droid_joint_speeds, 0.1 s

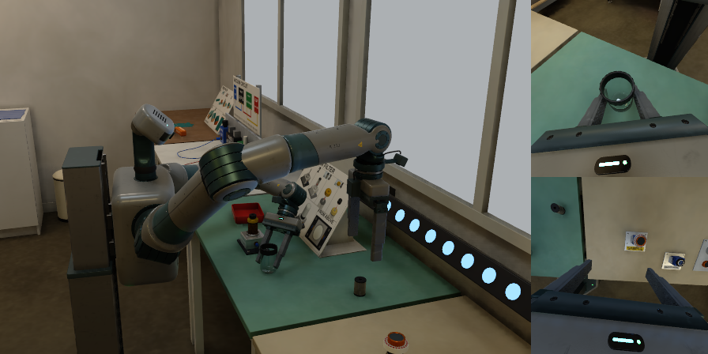R joints -21 133 28 85 129 -93 15, 540 -480 338, 0 0 -100, 0 -100 0, 128. L joints 79 38 -84 110 -58 73 -68, 435 40 42, -49 -50 -71, -72 70 1, 56. Torso joints 551. Base. Camera 39 -1575 890, 22 92 -31, 97 -23 0

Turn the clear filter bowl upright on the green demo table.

[0.00, 0.00, 0.00, 0.00, 0.00, 0.00, 0.00, 0.00, 0.38, -0.11, -0.15, 0.32, -0.48, 0.03, 0.56, 0.64, 0.000, 0.000, 0.000, 0.00]
